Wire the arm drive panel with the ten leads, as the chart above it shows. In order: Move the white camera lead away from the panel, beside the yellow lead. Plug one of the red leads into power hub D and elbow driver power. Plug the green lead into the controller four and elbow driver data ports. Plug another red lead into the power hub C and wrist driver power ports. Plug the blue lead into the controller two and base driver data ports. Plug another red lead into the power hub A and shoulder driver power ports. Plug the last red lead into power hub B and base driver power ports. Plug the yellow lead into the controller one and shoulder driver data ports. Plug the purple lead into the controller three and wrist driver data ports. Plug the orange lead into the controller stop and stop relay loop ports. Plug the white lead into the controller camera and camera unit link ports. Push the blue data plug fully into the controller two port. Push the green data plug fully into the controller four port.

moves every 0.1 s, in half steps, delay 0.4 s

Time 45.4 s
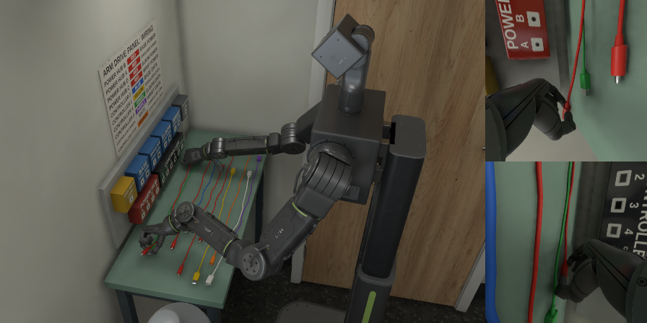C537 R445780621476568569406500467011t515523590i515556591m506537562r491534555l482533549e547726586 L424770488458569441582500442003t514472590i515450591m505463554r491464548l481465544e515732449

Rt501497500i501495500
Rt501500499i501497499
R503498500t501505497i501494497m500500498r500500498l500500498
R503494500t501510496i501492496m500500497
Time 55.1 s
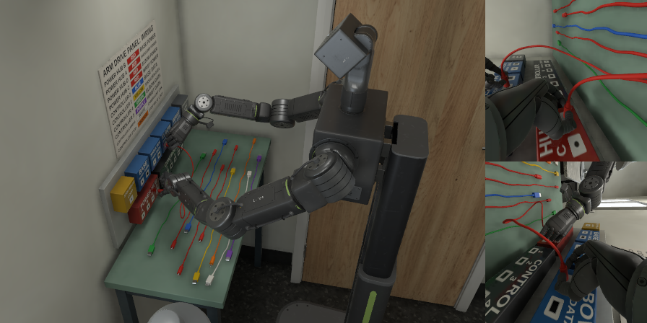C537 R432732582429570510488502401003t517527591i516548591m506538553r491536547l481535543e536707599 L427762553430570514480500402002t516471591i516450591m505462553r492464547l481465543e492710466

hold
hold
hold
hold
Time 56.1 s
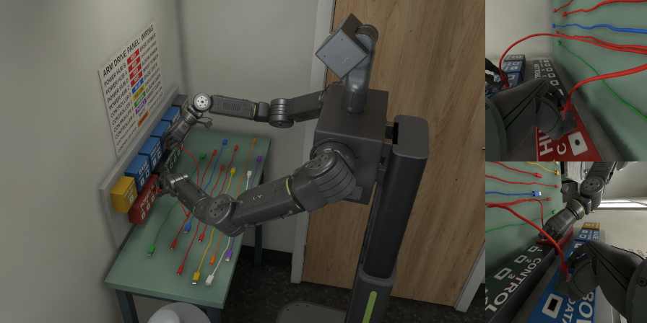C537 R431732583429570510488503401003t518528591i516548591m506537553r491536547l481535543e535707599 L426762553430570515479500402002t516471590i516450591m505462553r492464547l481465543e491709467

R503492497t500498500i499503500 L503492497
R506486497t500498500i500502500 L506486497
R514480494 L513480496
R523476494497500500500t499501500i500501500m500499504r500500503l500499503 L523476494
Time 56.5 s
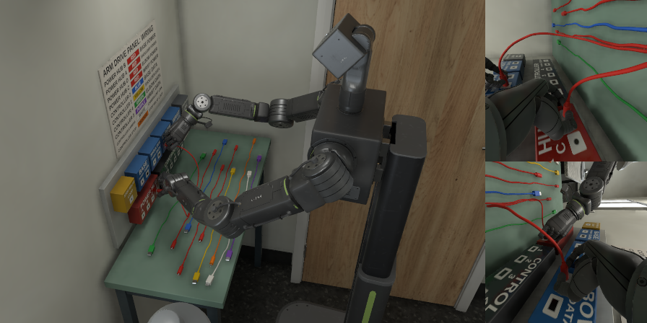C537 R431732583429570510488503401005t518526591i516549591m506537553r491536547l481535543e536707599 L426762553430570514480500402004t516472590i515449591m505462553r492464547l481465543e491710466

R537468494497506500500t498501500m500498506r500499503 L535470493t499500500m500501503r500501502l500500501
R548464494496512501500t497502500i499501501m500499507r500498506l501498505 L548462491500498500500i499500500m500500505r500501503l501502504
R558470496499524501500t498501500m499500505r500500504l501499502 L566454487501492501500m500500505l500501503
R561480496499534501500t499497500i499504501m499501504r500500503 L585446483500486503500t499503500i499497500m500500505r500503503l501501504
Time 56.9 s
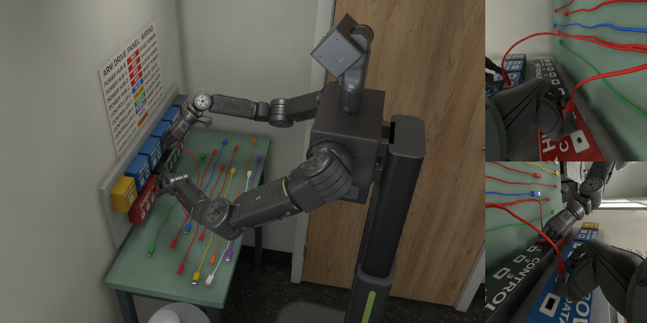C537 R432730582429570510488503401008t518524591i516551591m506537553r491536547l481535543e537707600 L426760553430570514480500402006t516474590i516448591m505462553r492464547l481465543e491710465

R562488497499542501500t499496500i499505500r500500502l500500501 L595444476501478504500t499504500i499495500m500501504r500502503l500501503e541548456
R562492500499548501500r500500502 L596444472500472506500m500501503r500501503
R562492500500550503500 L579454463501464504500m500501502r500500502l500501502
R562494500500552503500r500500501l501500501 L559462457500460503500
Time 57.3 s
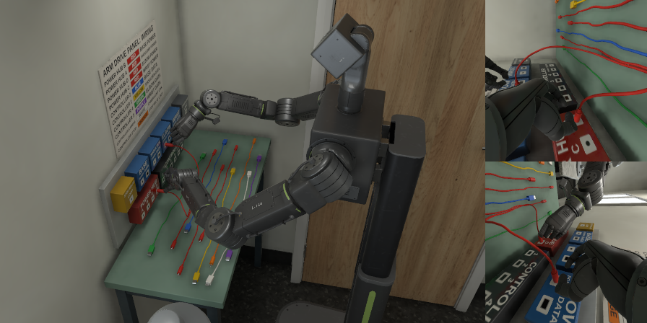C537 R440725582430570517478501403007t515525591i515553592m505536561r491535553l482533547e546710606 L436754551430570513482500402007t515475590i515447591m505462558r492466551l482466547e495715457

R562494500500552503500l501500501 L544472453501456501500m500500501r500500501
R561494501500552503500r500499501l500500501 L535476450500454500500
R561498507500552503500l500500501 L534478449500454500500r500499501
R557504517501552501500l500500501 L528482443499454501500
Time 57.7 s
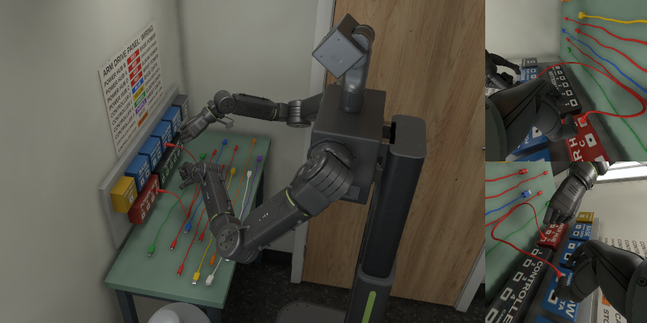C537 R449725583436569532456501410012t514522591i514557592m505537562r491534555l482533548e553713608 L448747547427569503496500400012t515478590i514443591m505464562r492467554l482467549e500721453

R548524545501554501500 L515492428499456501500
R538542575501554501500 L498502408499456501500r500500501
R531558599501554501500 L483512393500458500500
R527566612501552499500 L474518384500460500500
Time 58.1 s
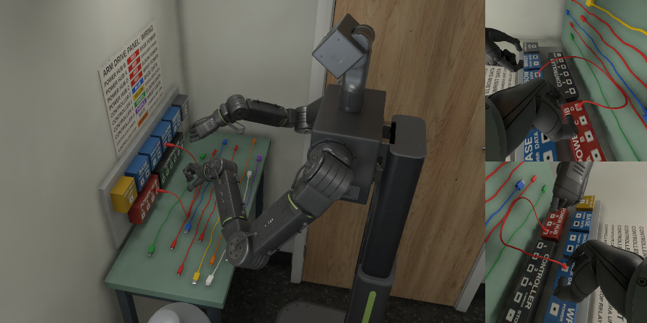C537 R459724584446569549433500426013t514522591i514557592m505537562r491534556l482533549e560718606 L453743539429569486520500402012t514478590i514443591m505464562r492467555l482468550e507726452

R526570616501552499500 L470522380497462500500
R527572617501552499500 L467524380497462500500
R526574619501552499500 L456534394497464500500
R517576616501552499500 L443550415500464500500
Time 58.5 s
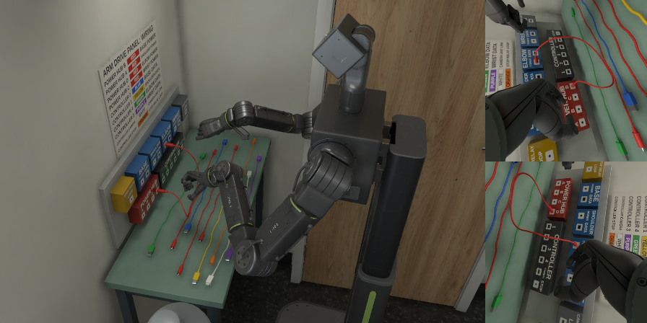C537 R465730596461568562415499448013t514522591i514557592m505537562r491534556l482533550e567722604 L453743525434568470542501409012t514478590i514443591m505464562r492466556l482468550e512729448

R493588600501544499500 L429566444500468500500e494498508
R466602582501536499500 L421578469500470500500e484498533
R446606559501526499500 L419582485499474501500
R436600544501518499500 L424580492499476501500
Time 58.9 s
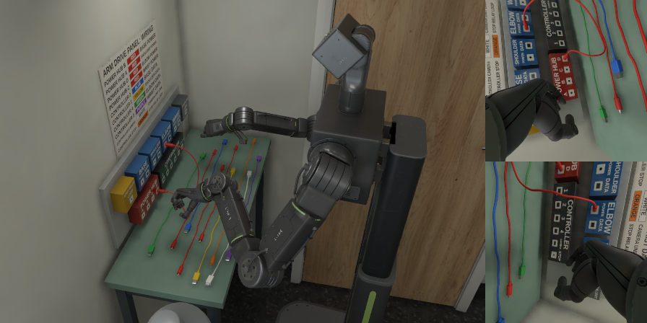C537 R469741615480568570404499473013t514522591i514557592m505537562r491534556l482533550e572725602 L447747506441568457559500419012t514478590i514443591m505464562r492466556l482468550e515730439

R443586531500512500500 L435568494500482500500
R453570524500510500500 L448556496500486500500
R467550516 L463540497500490500500
R479534510 L476526499
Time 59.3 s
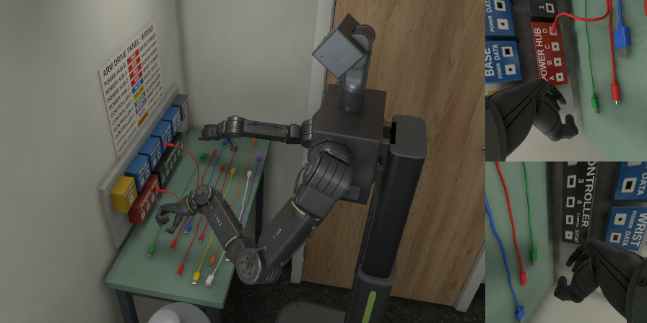C537 R465757629495568573400500493013t514522591i514557592m505537562r491534556l482533550e566728597 L435759501449568448571500430012t514478590i514443591m505464562r492466556l482468550e514730442

hold
R496510501500500500500 L496506499500498500500
R499502499
hold
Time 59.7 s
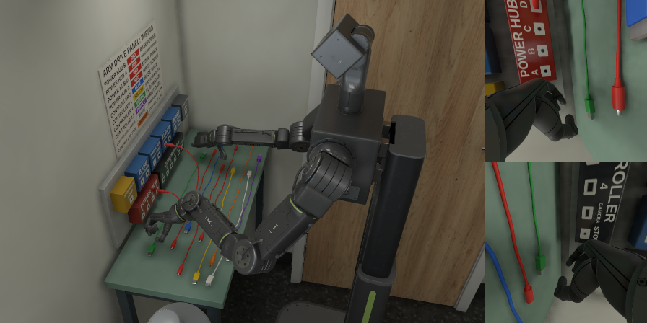C537 R458767633499568573400500499013t514522591i514557592m505537562r491534556l482533550e555727591 L427768500453568443577500436012t514478590i514443591m505464562r492466556l482468550e511729450

hold
hold
R501510496 L500510497
R500522492 L499522496501498501500
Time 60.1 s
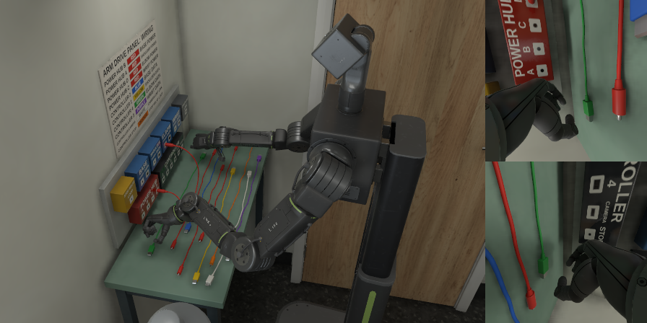C537 R456769633499568573400500499013t514522591i514557592m505537562r491534556l482533550e553727590 L426769500454568443578500437012t514478590i514443591m505464562r492466556l482468550e510729452

R499538490500498500500 L496538496503496500500
R497546489 L494546494503494500500
R499546490 L497546494
R501540493 L499540496
R503528497 L501530499
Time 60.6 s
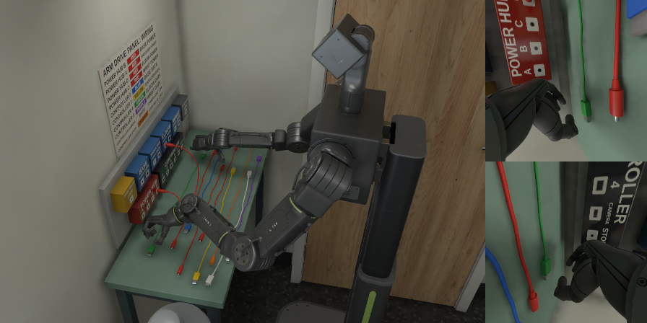C537 R456771633499568573400500499013t514522591i514557592m505537562r491534556l482533550e552727590 L425771500454568443578500438012t514478590i514443591m505464562r492466556l482468550e510729452

R504518499 L501520499
R503510497 L501512499
Rt500503500i500497500 Lt500498500i500502500
R501500496t501505500i501495500 L503500500t500495500i500505500
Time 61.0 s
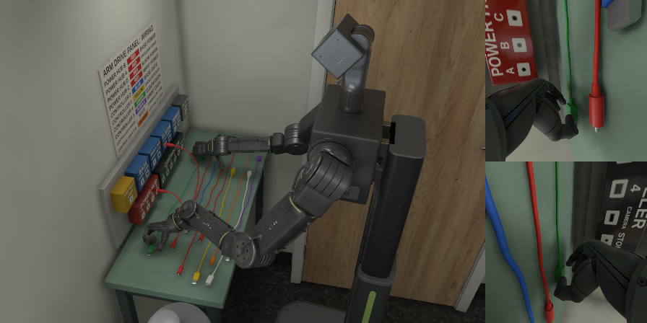C537 R456779632499568573400500498013t514522591i514557592m505537562r491534556l482533550e550727587 L424779499456569442580500439012t514478590i514443591m505464562r492466556l482468550e511729455

R500500494i501495500 L504500501
Ri501494500 Li501505500
Rt500499500i500499500 Lt500500499i500502499
Rt501503498i501494497m500500499r500500499l500500499 Lt501494497i501508496m500500498r500500498l501499498
